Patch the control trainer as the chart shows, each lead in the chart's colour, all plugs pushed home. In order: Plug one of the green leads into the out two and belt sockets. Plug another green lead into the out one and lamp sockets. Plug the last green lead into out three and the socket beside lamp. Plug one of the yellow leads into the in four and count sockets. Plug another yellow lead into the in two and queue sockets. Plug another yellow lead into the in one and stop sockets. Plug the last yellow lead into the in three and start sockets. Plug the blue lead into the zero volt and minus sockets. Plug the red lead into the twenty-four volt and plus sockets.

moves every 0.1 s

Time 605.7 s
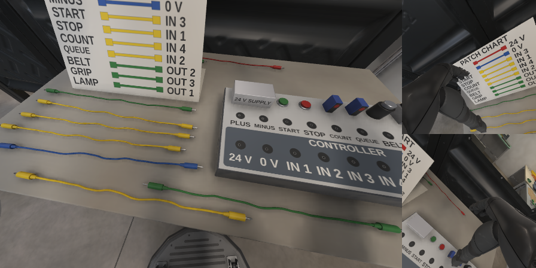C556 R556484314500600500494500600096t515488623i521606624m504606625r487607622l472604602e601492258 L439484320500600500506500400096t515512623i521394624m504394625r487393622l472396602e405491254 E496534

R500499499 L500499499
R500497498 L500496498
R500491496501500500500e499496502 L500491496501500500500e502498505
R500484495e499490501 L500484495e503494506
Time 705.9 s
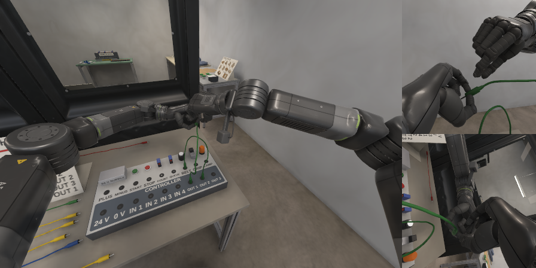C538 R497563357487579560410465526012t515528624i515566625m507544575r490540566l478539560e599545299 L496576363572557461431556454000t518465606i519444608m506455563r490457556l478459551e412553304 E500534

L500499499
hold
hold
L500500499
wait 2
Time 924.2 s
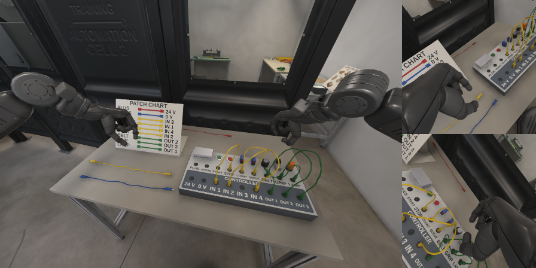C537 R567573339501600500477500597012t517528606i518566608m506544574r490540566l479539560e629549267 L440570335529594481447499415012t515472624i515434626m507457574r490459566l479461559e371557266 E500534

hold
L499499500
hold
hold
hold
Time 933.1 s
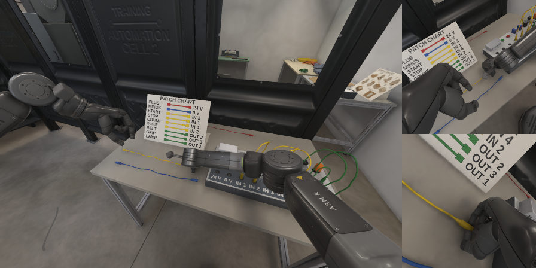C537 R492647367500600500522500598005t517533606i518561608m506544574r490540566l479539560e557578309 L437571336528594482448499415012t515472624i515434626m507457574r490459566l479461559e372557265 E500534

Rt500502500i501495500
Rt500503500i500495500
Rt500499500i500499499
R501500499t500501498i500497497m500500498r500501499l500501498
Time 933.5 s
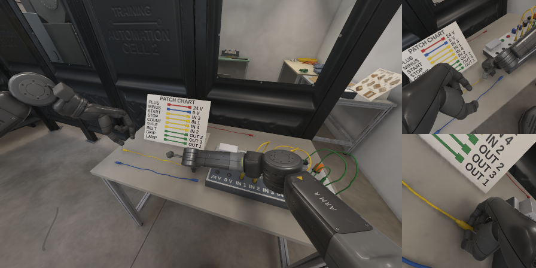C537 R492647367500600500522500598001t517534607i518557609m506544574r490540566l479539560e557577309 L437571336528594482448499415012t515472624i515434626m507457574r490459566l479461559e372557265 E500534

Rt501503498m500500497r500500497l500500497
Ri501496498
R501500499m500500497r500500497l501500497
Rm500500497r500500497
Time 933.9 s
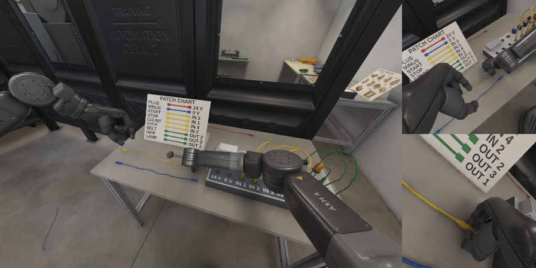C537 R492647367500600500522500598001t518534606i519556607m506544571r491540562l479539556e557578309 L437571336528594482448499415012t515472624i515434626m507457574r490459566l479461559e372557265 E500534

R501501499t500503499m500500497l501501498
Rm500500497r500500497l500500498
hold
Rm500500497l500501498
R501500499r499501498
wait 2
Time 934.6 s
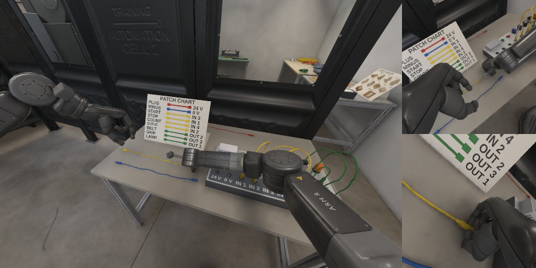C537 R492647367500600500522500598001t518534606i519557607m506544565r490541558l479541553e557578309 L437571336528594482448499415012t515472624i515434626m507457574r490459566l479461559e372557265 E500534

R501497499t501506497i501493497r500502500 L501499499501502500500t500503500i500497500
R501494499t501511495i502489494 L501499499501503500500
R501490499t502514492i503486491m500501499r500501499l500501499 L501499499500501500500
R501487499t502515492i502485491m500501498r500501498 L501498499499498500500
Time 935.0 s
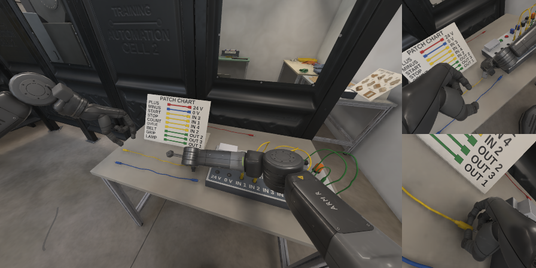C537 R492645367500600500522500598000t518535606i520556608m506545565r490542558l479541552e557577309 L437571336528594481447499415016t515475624i515431626m507456574r490459566l479461559e372557265 E500534

R501484499
R501481499l500500499
R502479499t502515492
R503478498501499500500
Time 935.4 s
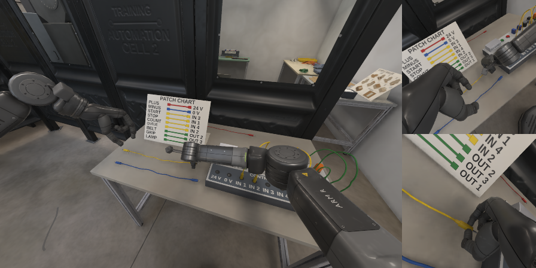C537 R492639367500600500522500598000t518535606i519556608m506545563r490543556l478542551e558574310 L437571336529594481448499415017t515475624i515431626m507456574r490459566l479461559e372557265 E500534

R504475499504492502500
R505472500508484503500e529485501
R507469502511478505500e538483499
R507468502512475505500
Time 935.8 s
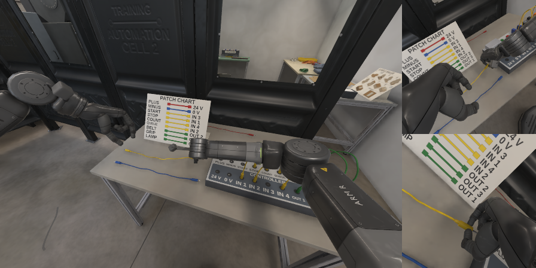C537 R494629367496600508505492600000t518535606i519556608m506545563r490543556l478542551e568568310 L437571336529594481448499415017t515475624i515431626m507456574r490459566l479461559e372557265 E500534

R506466502514474506500
R505465501516475506500
R505465499517477506500
R506465499519478506500
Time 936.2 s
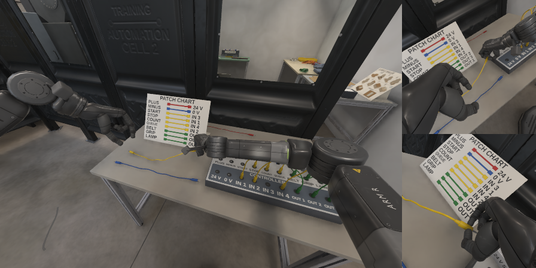C537 R495614369482594527471468590000t518535606i519556608m506545563r490543556l478542551e584565307 L437570336529594481448499415017t515475624i515431626m507456574r490459566l479461559e371557265 E500534

R506465498521480507500e535500485
R506465497522481508500
R506465495523483508500
R507465495524485509500
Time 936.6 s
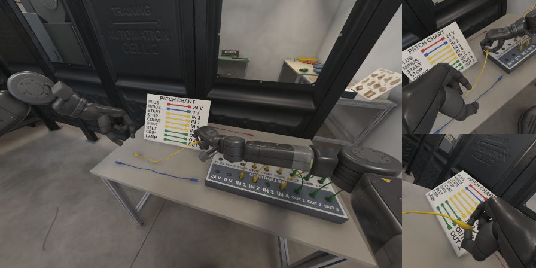C537 R496602369466583544457444571000t518535606i519556608m506545563r490543556l478542551e596566301 L437570336529594481448499415017t515475624i515431626m507456574r490459566l479461559e371557265 E500534

R507464495525487509500
R507464494525488510500
R507464493525488510500
R507464493526489511500
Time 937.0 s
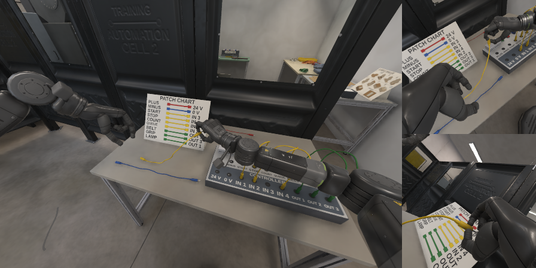C537 R498586367446557562455418536000t518535606i519556608m506545563r490543556l478542551e604579293 L437571336529594481448499415017t515475624i515431626m507456574r490459566l479461559e371557265 E500534

R508463493526490511500
R508464493526491512500
R509464493526492512500
R510466493525493512500
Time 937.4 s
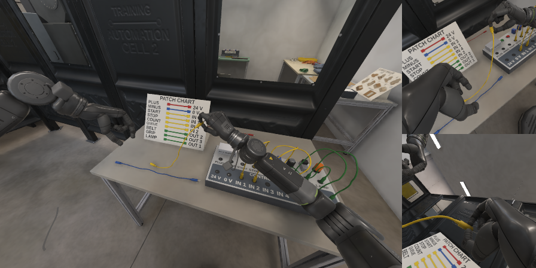C537 R499572364433529568464407504000t518535606i519555608m506545563r490543556l478542551e597604284 L437570336529594481448499415017t515475624i515431626m507456574r490459566l479461559e371557265 E500534

R511468494525494512500e436555482
R509469494525493513500
R506467495526493513500
R503462497526492512500
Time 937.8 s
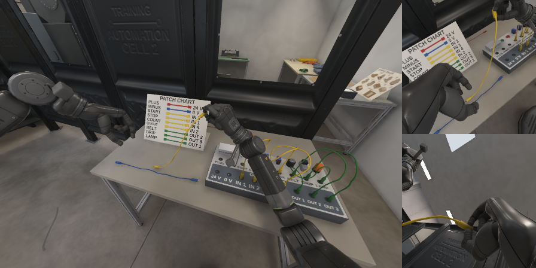C537 R502559362425495566479407470000t518535606i519555608m506545563r490543556l478542551e574620279 L437571336529594481448499415017t515475624i515431626m507456574r490459566l479461559e371557266 E500534

R502461498524492511500e467489522
R501463498520493509500e483481525 L502501500
R502467498512496506500e498481520 L507510506
R501470498e504484515 L512522513501502500500
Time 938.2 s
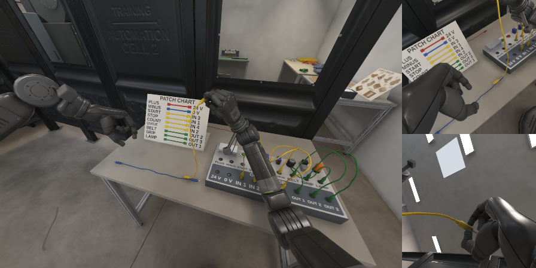C537 R502543361422469554494417445000t518535606i519555608m506545563r490543556l478542551e566614288 L438573338529594481448499415017t515475624i515431626m507456574r490459566l479461559e372557266 E500534

R502475499e505488511 L517534521500503500500
R500479500500500500500e502490509 L519542526500503500500
R493484503 L520545528500503500500
R484490508 L520545528501503500500
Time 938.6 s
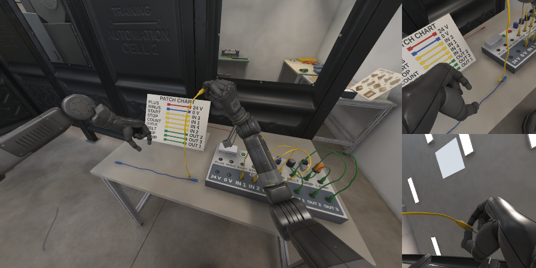C537 R500536362422469554494417444000t518535606i519555608m506545563r490543556l478542551e567610291 L445589348528594480444499417017t515475624i515431626m507456574r490459566l479461559e376563273 E500534

R475494513 L520544528501504500500
R471496517 L520544528501503500500
R468496518 L521545528501503500500
R469497518 L521544528501503500500
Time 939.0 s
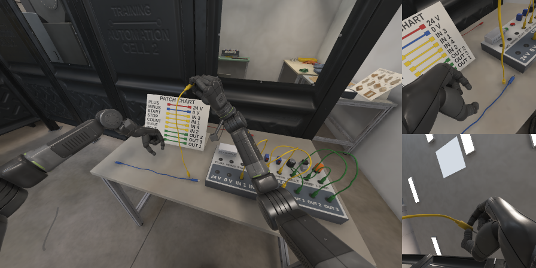C537 R489535369422469554494417444000t518535606i519556608m506545563r490543556l478542551e558605296 L452607359527594479440499420017t515475624i515431626m507456574r490459566l479461559e385571283 E500534

R471498516 L520544527501503500500e528518523
R475499514e484482511 L519541526501503500500e530516522
R481499511e490483510 L516535521501503500500e527514518
R487498508e493486508 L514526516
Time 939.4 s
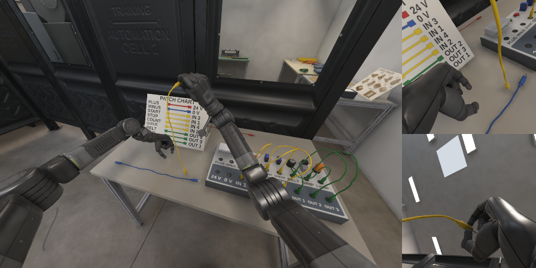C537 R479535375422469554494417444000t518535606i519556608m506545563r490543556l478542551e551598300 L459623369526594478436500423017t515475624i515431626m507456574r490459566l479461559e396577291 E500534

R493499503e495492504 L508514509
Re498497502
hold
hold
